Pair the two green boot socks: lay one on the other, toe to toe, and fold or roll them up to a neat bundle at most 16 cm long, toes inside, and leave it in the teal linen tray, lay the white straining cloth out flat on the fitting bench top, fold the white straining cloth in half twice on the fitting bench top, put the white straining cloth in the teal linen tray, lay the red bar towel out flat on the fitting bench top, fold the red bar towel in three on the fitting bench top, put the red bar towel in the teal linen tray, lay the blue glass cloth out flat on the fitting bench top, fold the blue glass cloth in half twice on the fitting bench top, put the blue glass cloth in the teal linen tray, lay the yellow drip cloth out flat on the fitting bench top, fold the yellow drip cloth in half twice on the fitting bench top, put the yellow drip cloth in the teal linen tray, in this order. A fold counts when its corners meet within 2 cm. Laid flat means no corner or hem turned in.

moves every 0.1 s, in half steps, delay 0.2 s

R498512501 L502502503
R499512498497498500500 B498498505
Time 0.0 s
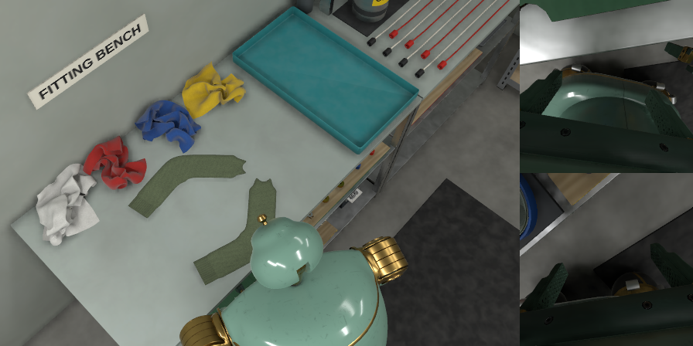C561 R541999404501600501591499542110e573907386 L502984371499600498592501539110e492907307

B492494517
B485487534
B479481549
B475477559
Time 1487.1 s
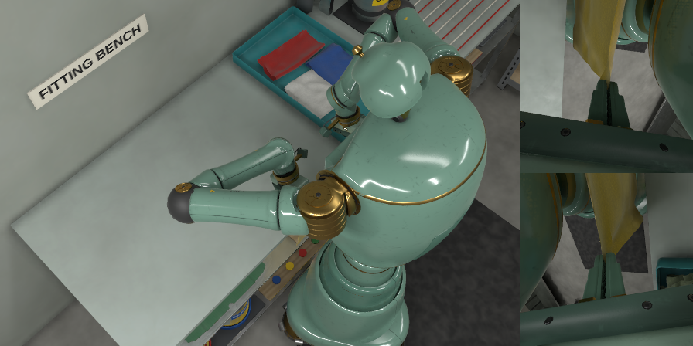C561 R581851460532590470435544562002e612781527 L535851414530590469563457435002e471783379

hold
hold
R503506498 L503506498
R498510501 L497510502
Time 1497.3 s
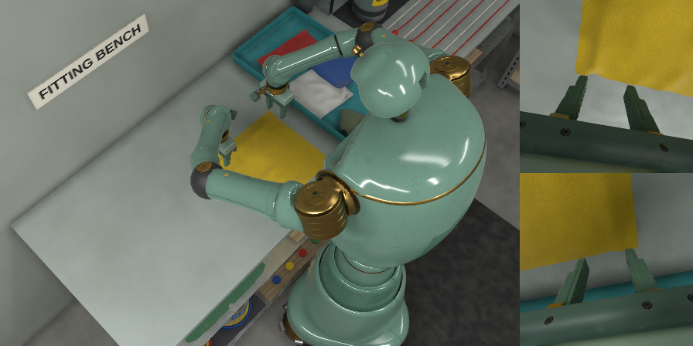C561 R521877517501600500428501569049e594791517 L475877472498600498571500430049e481792399

R536416435496488498500e488466504 L567414462
R540420440496490498500 L565418463499510496500
R542420443496490498505 L562420466498510497505
R542420446 L556424465498508497500
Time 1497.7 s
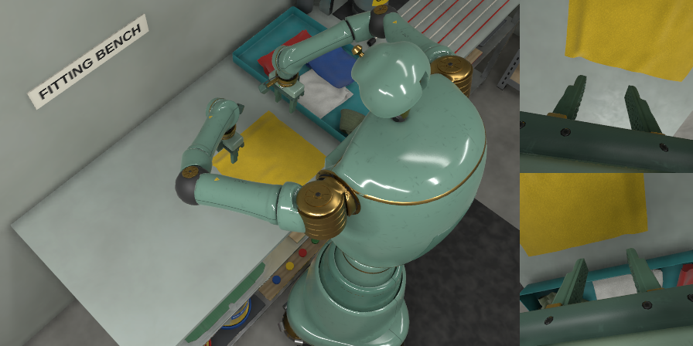C561 R528860512502600499428502570052e601781523 L481860465499600499571500430052e474782390

R540420450498492497500 L551426464498508497500
R538426454498494497500 L544430465
R536432458498494497503 L540434467498506497503
R531448462 L536446471
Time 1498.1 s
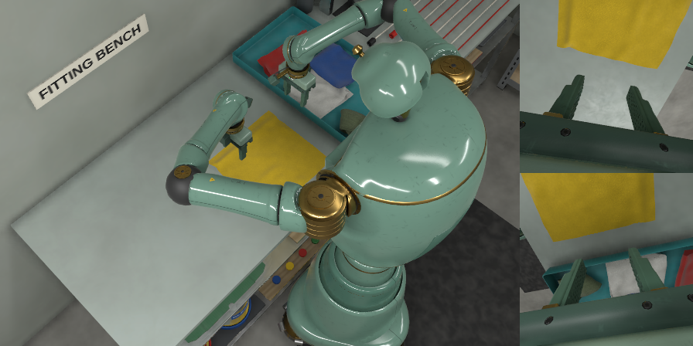C561 R535844506502600499428503569057e607770527 L488844458500600498571499430057e471772385

R523464468 L530462477
R515482476 L524480485
R510494483
hold
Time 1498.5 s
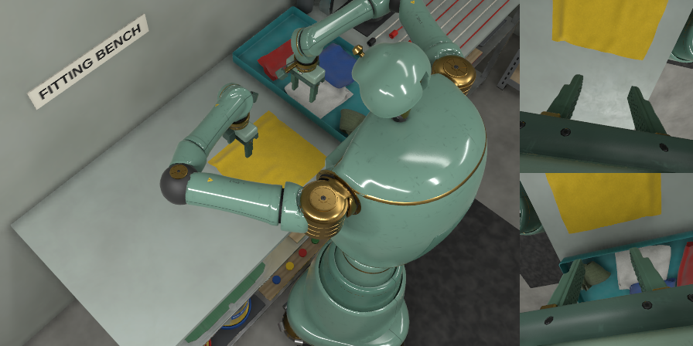C561 R540833501503600498428504569060e610763528 L492833454501600497571497429060e469765382

hold
hold
hold
R507502490500498500500
hold
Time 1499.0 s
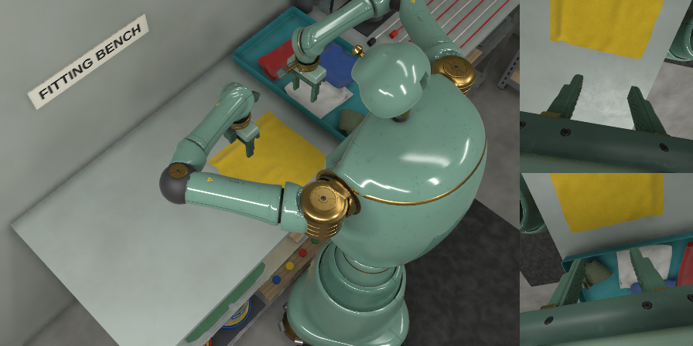C561 R541832500504600498427504568060e610762528 L493832453501600497570497429060e469765382

hold
R506500488
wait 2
R504504489 L514504495
R503514490e465532494 L511516494e505526534
R503530490e465550496 L509532496e504542535
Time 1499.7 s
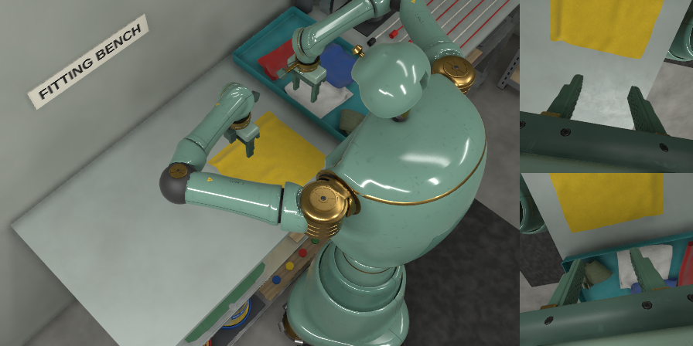C561 R541832501503600497427504569060e610763528 L493832453501600497570497429060e469765382

R504546495e466564498 L508544497e501560534
R504552495e467568500 L506550498498502501500e501566534
R504550495500500500500e467566500 L508550497498500501500e499566536
R504542495e467562500 L506544498500500500500e498562531
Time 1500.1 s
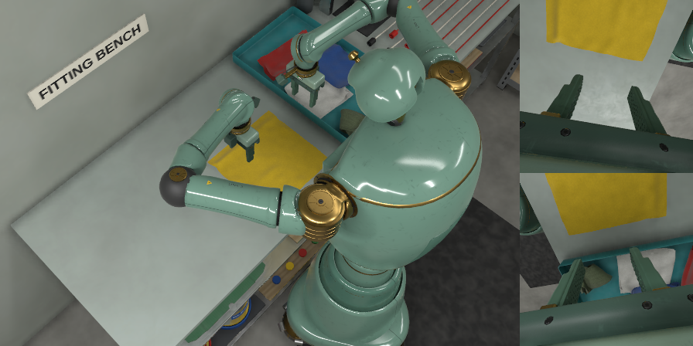C561 R540840501504600497427505568060e609769529 L493840453501600497570497428060e469769383

R502538496e467558500 L505538496e497558530
R502542496e466560501 L503540498500500500500e497558530
R502542496e467562502 L503542498e497560532
R503544498e468562504 L504544499e496562531
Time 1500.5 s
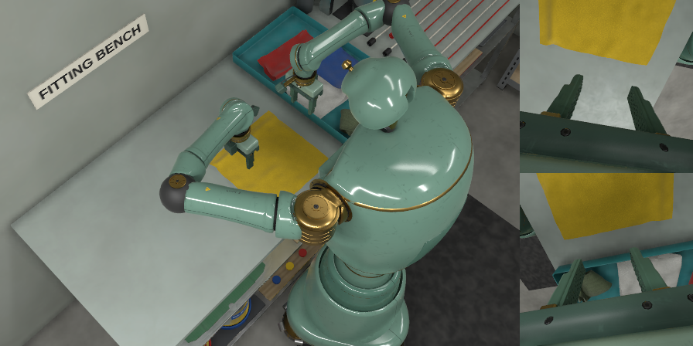C561 R540849501504600497427505569060e608778531 L492849453502600496570496429060e467779384

R503540498e470560503 L504540499e496560531
R502532496e470554503 L503532498e494552529
R502518496e471540502 L503518498501500502500e496540528
R502506496
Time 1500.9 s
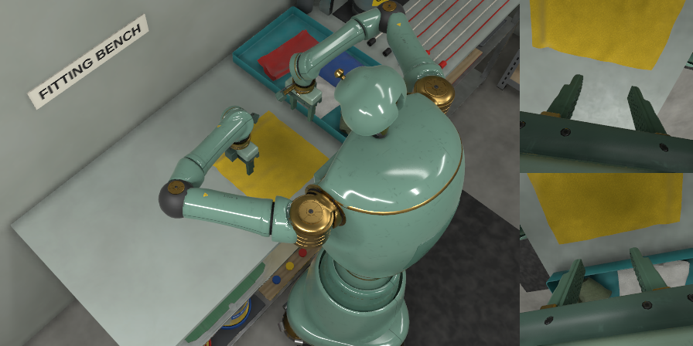C561 R540858501504600497427505568060e607788533 L492858453502600496570496429060e465788385

L506498498
hold
hold
hold
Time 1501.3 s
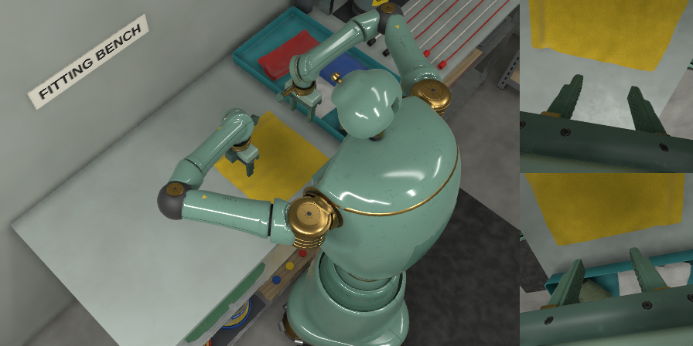C561 R540859501503600497427504568060e606790534 L492859453501600497570497429060e463791385

R500510497 L503512500
R499520498501502502500 L503522500
R494532499504502502500 L501534502501500502500
R493542500 L501542504502500503500
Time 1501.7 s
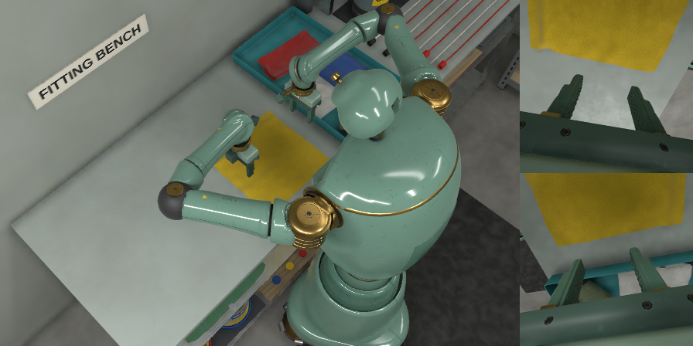C561 R540861501504600497427505568060e606791534 L492861453501600497570497429060e463791385

R494548502 L500552507
R498554501502500503500 L500558507502500503500
R499556498 L502558506
R498558497504500502500 L504558505502500503500
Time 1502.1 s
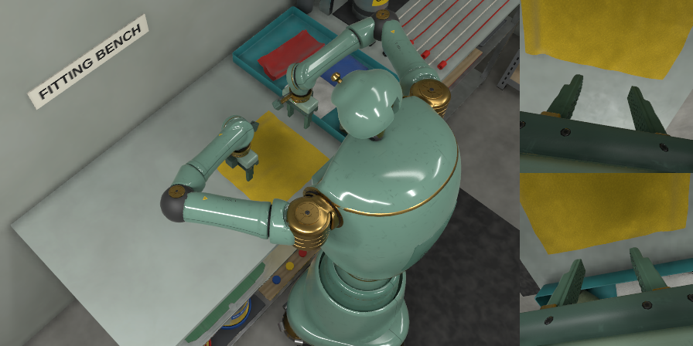C561 R538870502503600498428503569060e604796533 L492870455500600498570498429060e464797387

R496558495504500502500 L505558506502500503500
R496554495504500502500 L504556505
R499552496 L504552502
R504548495 L504546499
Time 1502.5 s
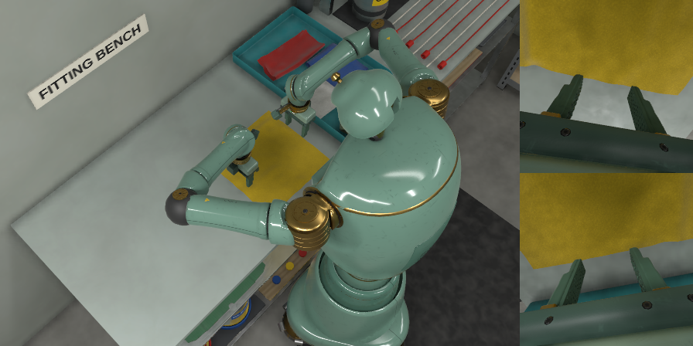C561 R537882502501600500428501569060e603804532 L492883457499600499570500429060e465805389

R505538496 L504534499501500502500
R503528498 L506524498
R503516498 L505514496
hold
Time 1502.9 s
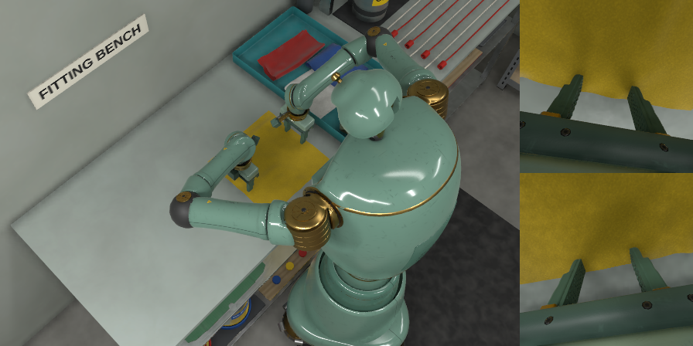C561 R537891502501600501428500569060e602811531 L492892457498600499570501429060e467812390

hold
L503500498
hold
R503502498 L503502498
R503506498 L503506498
R503508498 L503508498
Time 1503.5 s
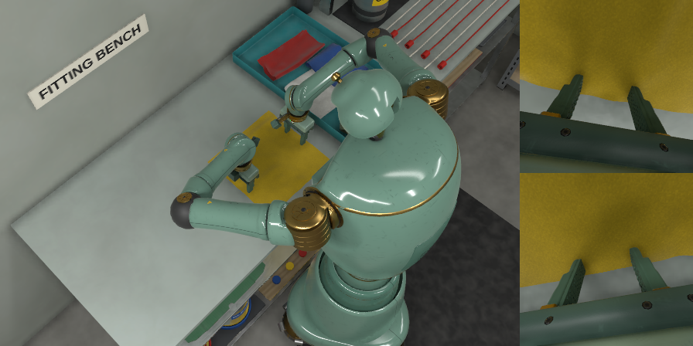C561 R537893502501600501428500569060e602812530 L492893457498600500570501429060e467813390

R503508498 L503508498
R505506496 L505506496
R505508496 L504508495
L504508495498502501500
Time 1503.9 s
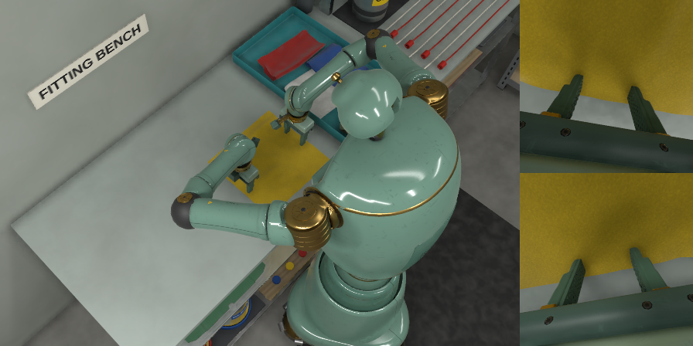C561 R537894502501600501428500569060e602812530 L492894457498600500570501429060e467813390

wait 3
R503506498 L505506496
hold
hold
R505506496500500500497 L504506495498500501497
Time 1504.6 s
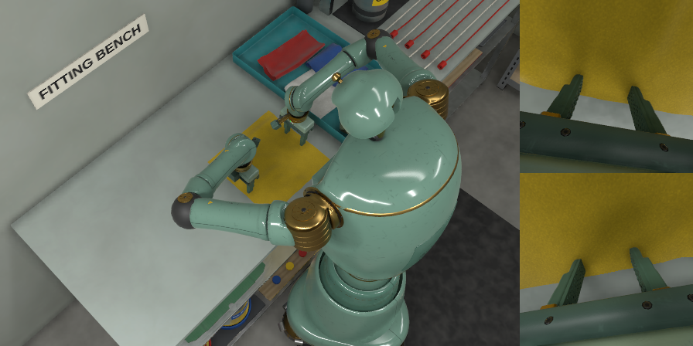C561 R537894502501600501428500569060e602813530 L492894457498600500570501429060e467813390

hold
R503506498500500500497 L503506498500500500497
hold
R503508498502500499497 L504508495500500500497
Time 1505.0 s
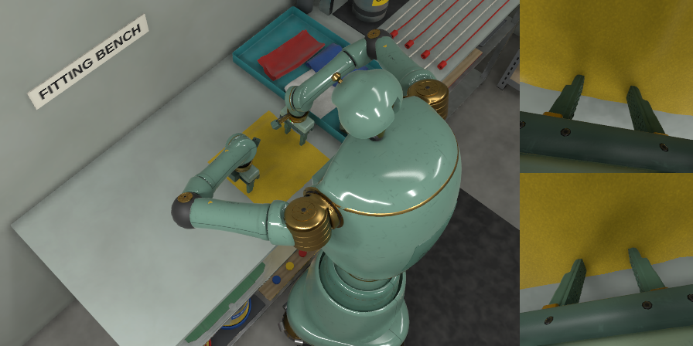C561 R537894502500600501428500569054e602813530 L492894457497600500570502429054e467813390

hold
hold
L502506496
R503506498500500500497 L502506496498500501497
hold
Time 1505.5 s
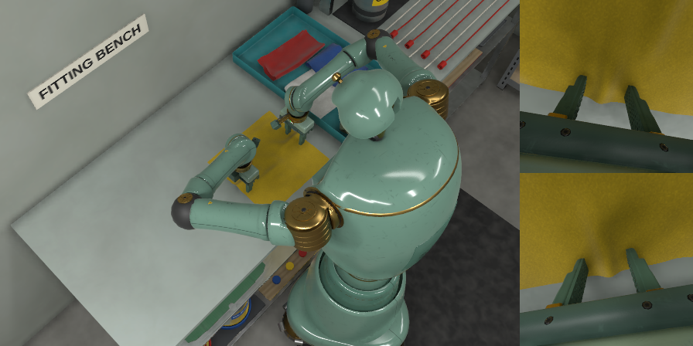C561 R537894502501600501428500569051e602813530 L492894457498600500570502429051e467813390

R505506496500500500497
hold
L504508495
R503508498
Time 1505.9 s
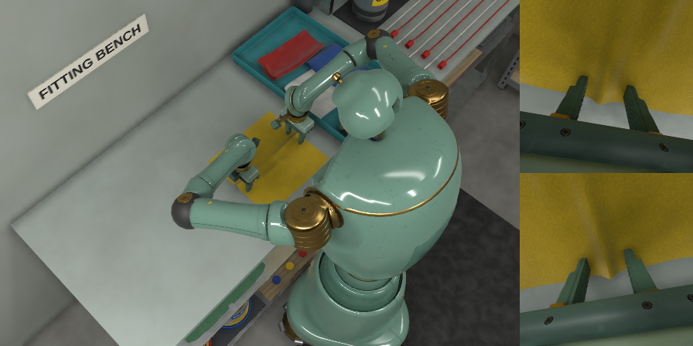C561 R537894502500600501428500569045e602813530 L492894457498600500570502429048e467813390

R503508498502500499500
L503506498
R505508496502500499505
L502508496
R503506498500500500497
hold
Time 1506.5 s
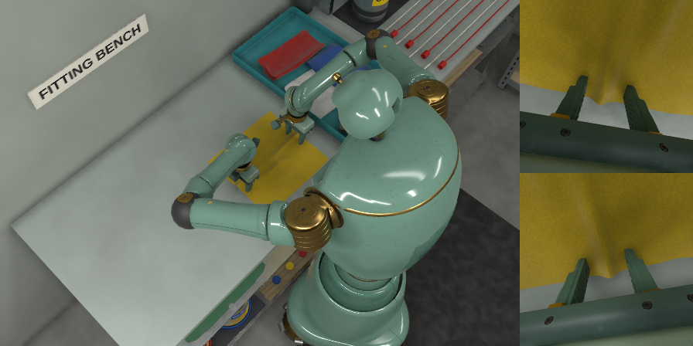C561 R537894502501600501428500569050e602813530 L492894457498600500570501429048e467813390

R503508498 L502506496
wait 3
R503506498 L503508498
hold
hold
R503508498
L504506495
hold
hold
L503508498
